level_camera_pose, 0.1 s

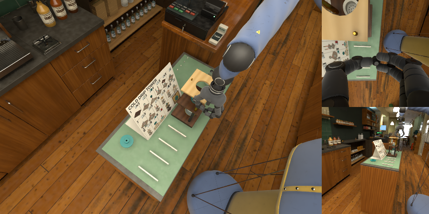R 278 727 376, 6 100 -5, 82 -8 -56, 7, tips 0 -18 158, 15 11 159, -15 13 160. Base. Camera 1910, 7 88 47, 100 -8 0
R570682344506600495582492444007t500500500i500500500m500500500 B500500500

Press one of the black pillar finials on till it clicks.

R574676355507600495582492444000t500511494i500492495m500489493
